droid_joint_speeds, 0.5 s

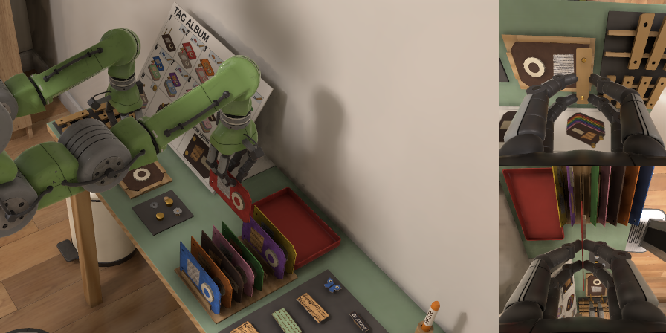R joints -7 8 67 28 133 129 -43, 579 -136 197, 0 0 -100, -100 -7 0, 0, tips 18 -6 146, 18 6 146, -18 6 146, -18 -6 146. L joints 4 5 17 80 46 -128 -43, 502 224 65, 1 0 -100, -8 100 0, 15, tips 18 16 146, 18 -15 146, -18 -15 146, -18 15 146. Torso joints 793. Base. Camera -11 -1001 1239, 43 58 -70, 84 -53 8

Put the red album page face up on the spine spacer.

[0.00, 0.00, 0.00, 0.00, 0.00, 0.00, 0.00, 1.00, 0.000, 0.000, 0.000, 0.000, 0.000, 0.000, 0.000, 0.000, 0.000, 0.000, 0.000, 0.000, 0.00, 0.01, -0.02, -0.01, -0.03, 0.04, -0.03, 1.00, 0.000, 0.000, 0.000, 0.000, 0.000, 0.000, 0.000, 0.000, 0.000, 0.000, 0.000, 0.000, 0.000, 0.000, 0.000, 0.000]
